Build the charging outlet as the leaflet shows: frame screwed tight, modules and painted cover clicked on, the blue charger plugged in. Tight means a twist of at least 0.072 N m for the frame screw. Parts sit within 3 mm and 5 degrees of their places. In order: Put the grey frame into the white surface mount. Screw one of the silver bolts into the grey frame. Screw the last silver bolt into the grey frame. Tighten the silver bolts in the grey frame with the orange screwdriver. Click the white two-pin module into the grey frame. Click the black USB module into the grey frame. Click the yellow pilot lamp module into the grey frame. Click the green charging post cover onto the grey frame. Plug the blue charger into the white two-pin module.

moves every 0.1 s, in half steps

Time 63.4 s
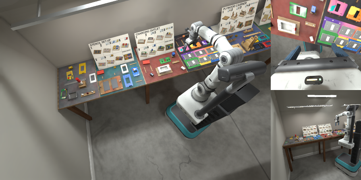C564 R599747468500600500582500557110e628673380

hold
B500500497
B500500490
B500500479
B500500465
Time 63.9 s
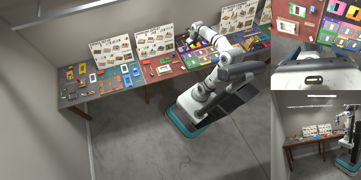C564 R600747469500600500583500555110e628673380

R501500502 B500500452
R503500501 B500500439
B500500426
B500500414
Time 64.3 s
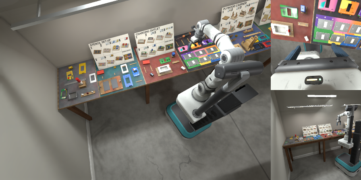C564 R613747472500600500589501545110e629673381

B500499403
R503500501 B500499394
B500499386
R502500499500502500500 B500498379
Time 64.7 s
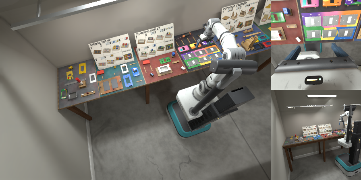C564 R634747475500600500596500526110e632673382

B500498375
B500498373
B500496374
B500495376
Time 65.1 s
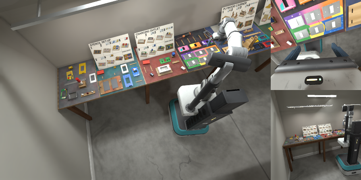C564 R660748473499600500600501501110e636673383

R501500502 B498497380
B500493386
B501492395
B499495403
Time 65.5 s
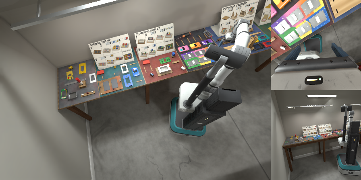C564 R683748464499600500598501478110e638673383

B500492414
B501491425
R499502503 B500493435
B502491447
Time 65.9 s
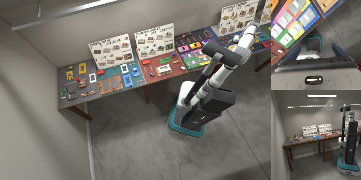C564 R695747456500600500593500464110e640673383

R505504504500498500500 B501491461
R498502501 B501492474
B508491483
B520490490
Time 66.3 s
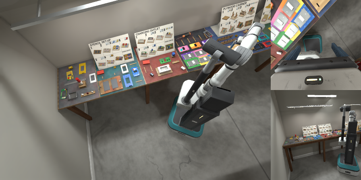C564 R702747454500600500591500459110e642673383

R501502506 B531492501
B536494512
B533495517
B522495518
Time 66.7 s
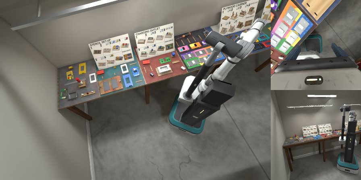C564 R710748465500600500590500457110e648673394

hold
hold
hold
hold
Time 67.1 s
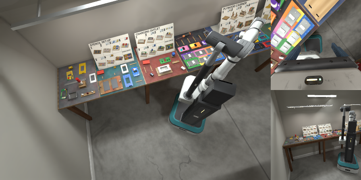C564 R708747467500600500591500459110e649673396

hold
hold
hold
hold
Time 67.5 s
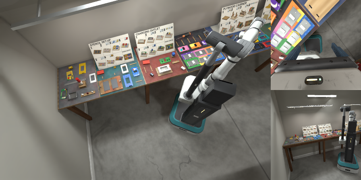C564 R708747467500600500591500459110e649673396

R496504521500512500467 B500500500
R492510545500528500500
R487518578500548500500
R484522604500564500500
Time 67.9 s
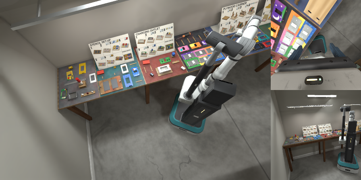C564 R706750477500600500579500439092e652673400

R480524620500574500500
R479526626502578499500
R479526626502580499500
R479526626503580501500
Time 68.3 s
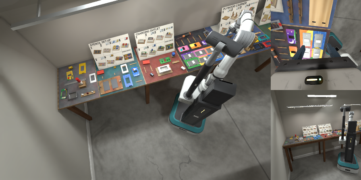C564 R702755502500600499537499407077e660677418

R478526629503578501500
R478528629503578501500
R478528629502580499500
R480528627502580499500
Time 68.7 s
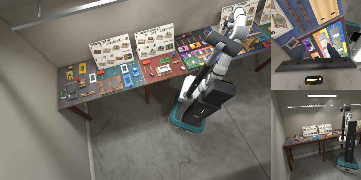C564 R697761528500600499483499402077e665685438

R480528627502580499500
R479530626503582501500
R480542620503586501500
R482556612503586501500
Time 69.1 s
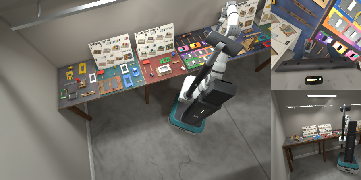C564 R693768552500600499432499427077e667700460

R485570594502570499500
R488576573502548499500
R493580549502524499500
R496582535
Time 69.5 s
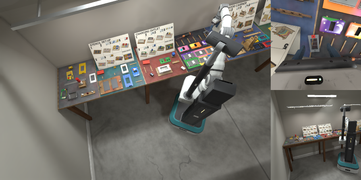C564 R690784565500600499413500450077e668716474

R497586523
R498586513
R500574504
R500554500
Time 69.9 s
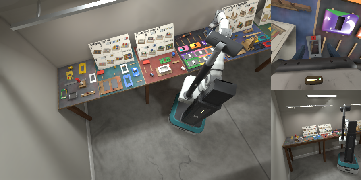C564 R690800568500600499413500450077e669722479

R500528500
hold
hold
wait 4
R495504508500500500520
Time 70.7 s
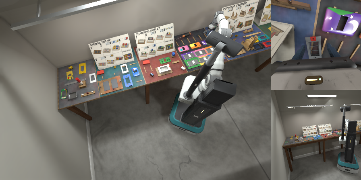C564 R690802568500600500413500450077e669723479

R491510515
R483518522501502502500
R480522524
R485522518
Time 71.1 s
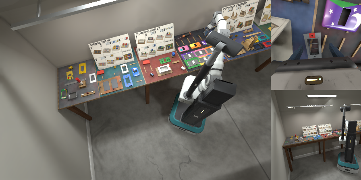C564 R687805572500600500413500451096e668728482

R492522510
R498512501
hold
R500500500
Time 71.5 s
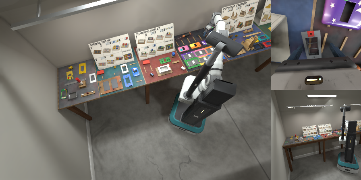C564 R686808573500600500413500451097e668730483

hold
hold
R500498500500500500460
R500498500500500500460
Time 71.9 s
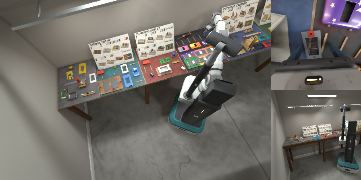C564 R686808573500600500413500451093e668730483

R500500500500500500460
R500500500500500500460
R500500500500500500460
R499498498500500500460
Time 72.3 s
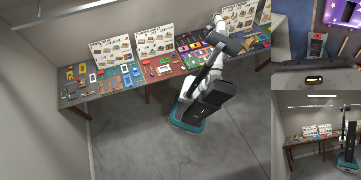C564 R687808573500600500413500451063e668730483

R496500498500500500490
R493500497500500500490
R493500497498498501490
R493500497498498501490
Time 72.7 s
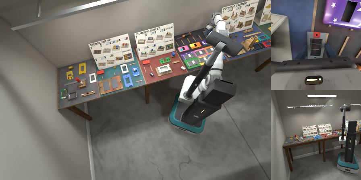C564 R687808573500600501413501452062e668730483

hold
hold
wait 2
R493500497498498501535
hold
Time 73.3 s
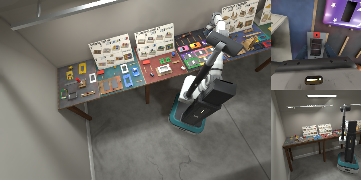C564 R687808573501600500412501452064e668730483

hold
hold
hold
hold
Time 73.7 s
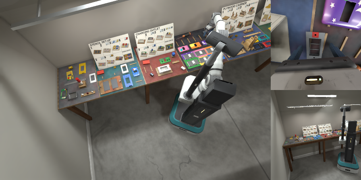C564 R686808573500600500413500451097e667730483

hold
hold
R500494500
R500486500
R500478500
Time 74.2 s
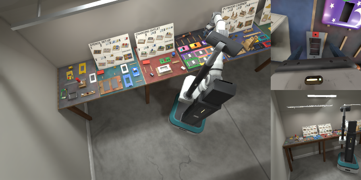C564 R686807573500600500413500451097e667730483

R499476498
R499482498
hold
R500498500
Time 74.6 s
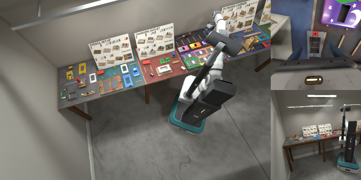C564 R686804573500600500413500451097e667729483

hold
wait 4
R503506501500514500479
R506512501501526502500
R506522501501524502500
